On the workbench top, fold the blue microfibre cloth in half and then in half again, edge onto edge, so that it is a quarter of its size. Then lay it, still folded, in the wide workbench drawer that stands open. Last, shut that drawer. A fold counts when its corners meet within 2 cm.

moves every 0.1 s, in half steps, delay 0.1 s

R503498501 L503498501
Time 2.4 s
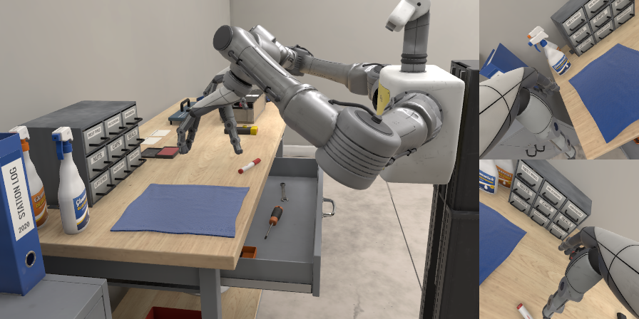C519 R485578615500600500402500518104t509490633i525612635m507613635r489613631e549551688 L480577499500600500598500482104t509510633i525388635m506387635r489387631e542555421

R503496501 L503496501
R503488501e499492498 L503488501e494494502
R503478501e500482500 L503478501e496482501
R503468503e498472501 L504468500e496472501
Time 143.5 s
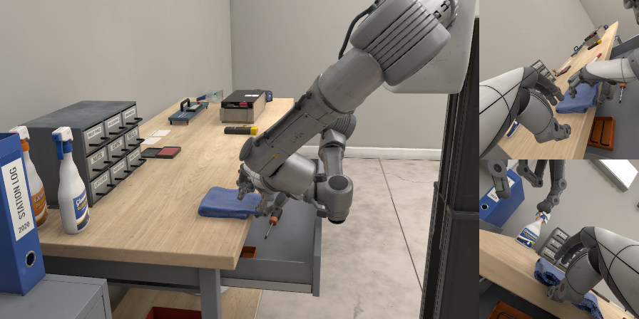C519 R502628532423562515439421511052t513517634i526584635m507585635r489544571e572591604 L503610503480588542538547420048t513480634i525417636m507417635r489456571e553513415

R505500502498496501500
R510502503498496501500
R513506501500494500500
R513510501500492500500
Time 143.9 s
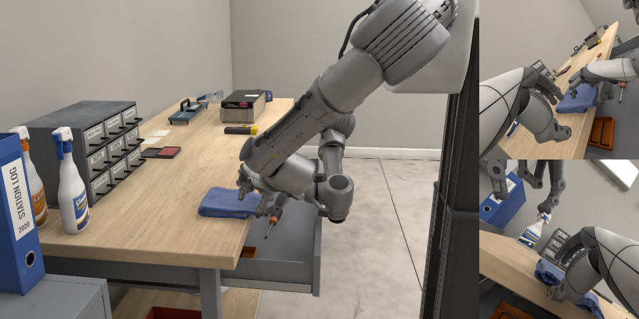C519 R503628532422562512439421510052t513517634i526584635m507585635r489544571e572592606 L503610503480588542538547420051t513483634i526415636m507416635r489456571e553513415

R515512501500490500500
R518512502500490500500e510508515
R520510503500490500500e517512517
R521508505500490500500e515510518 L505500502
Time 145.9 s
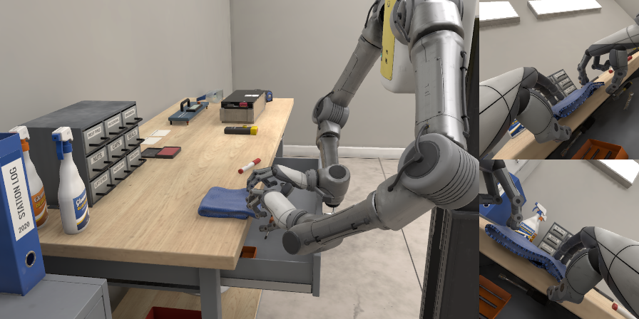C519 R508633560421561502439421502052t513517634i526584635m507585635r489544571e575592639 L507633525449562560540579453051t513483634i525415636m507416635r489456571e578568428

Rt500502500i500498500m500498500 Lt500497500i500502500m500501500
R500498500t501505500i500495500m500495500 L497498510t501494500i500505500m500505500
R497498497t501509500i500492500m500491500 L492498518t502491500i500509500m500508500
R495500498t502511500i500490500m500490500 L489500521t502489500i500511500m500510500
R495498498t502510500i500489500m500489500 L489498521t502489500i500511500m500511500
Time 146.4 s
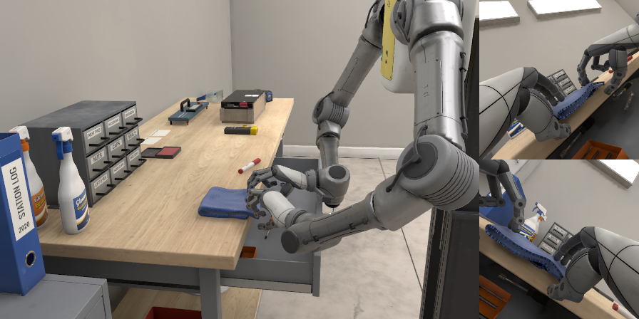C519 R507633559421561502439421502039t514523634i526578635m507579635r489544571e574592638 L505633528449562560540579453038t514476634i526422636m507422635r489456571e577570430

R495494498t502510500i500488500m500489500 L491494521t502489500i500511500m500511500
R497490497t501509500i500488500m500488500 L492490518t502489500i500511500m500511500
R499490498t501509501i500494500m500494500 L496490512t500498499i500503499m500501500
R504490499t500502500i500494499m500494499 L501492504t501492497i499506498m500504498r500500498
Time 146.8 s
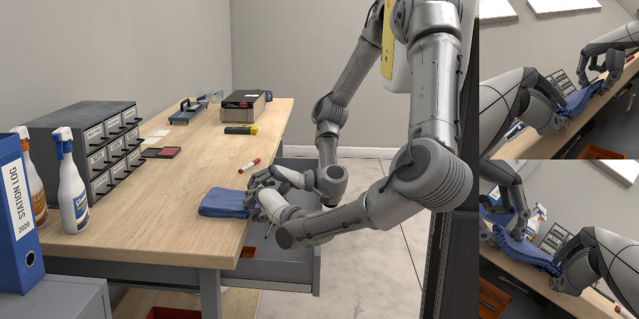C519 R506632558421561502439421502014t516534635i526565636m507564636r489544571e574591637 L503632531449562560540579453010t516462634i526436636m507435635r489456571e576571431

R504492500t500504499i499495499 L504492499t501487496i499508498m500506498r500500497
R505492502t501508497i499493498m500494498r500500498 L506492498t501486496i499508498m500508498r500500497
R505492502t501509497i499494498m500495498r500500497 L506494498t500490498r500500497
R507492502t500507498r500500497 L506494498t500491497r500500497
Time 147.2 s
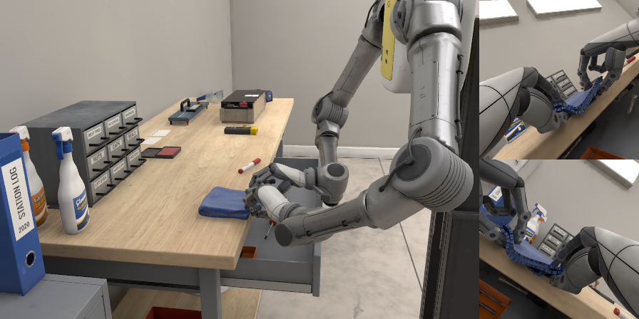C519 R506631558421561502439421502006t517538634i525561635m507561635r489544570e574591638 L503631531449562560540579453002t517457633i525439635m507439634r489456568e576570430

R507492502t500503499i500497499m499498499r500500497 L504492499t500491497i499506498r500500497
R507492502t500503499r500500497 L504492499t500491497m500505498r500500497
R507492502t500503499r500500497 L504492499t500491497r500499497
R506492500t500503499r500500497 L506492498t500491497r500499497
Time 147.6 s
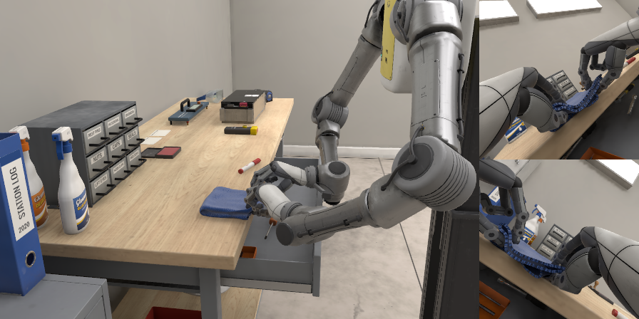C519 R507630558421561502439421502005t517539633i526560635m506560634r489544566e574591639 L504630530449562560540579453002t517457633i526439635m507439634r489456565e577569429

Ri499498500r500501498 Lt500491497i499507498r500499497
R504498500r500501498 Lt500490497
R503500503r500501499 Lt500490497r500499498
Rt500504499r500501499 Lt501490497m499505498
